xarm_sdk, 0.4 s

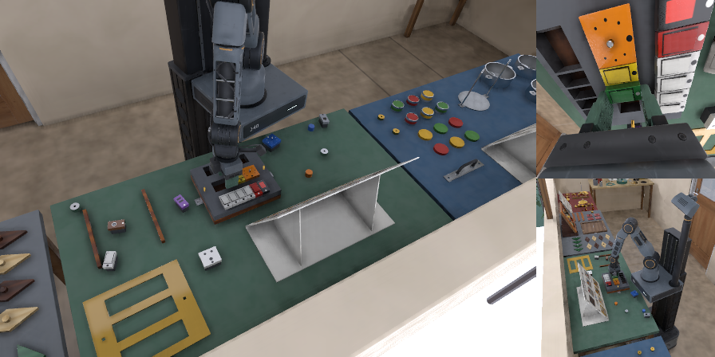R 273 -225 70, 0 0 -100, 98 -21 0, 44. Base. Camera 837 -615 919, -45 44 -78, 65 76 6
arm.set_servo_cartesian([273.1, -225.2, 70.4, 179.9, -0.1, 77.6])
arm.set_gripper_position(397)
base.move(0.0, 0.0, 0.0)

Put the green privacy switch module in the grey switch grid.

arm.set_servo_cartesian([273.0, -225.1, 55.0, 179.8, -0.1, 77.6])
arm.set_gripper_position(323)
base.move(0.1, 0.0, 0.0)
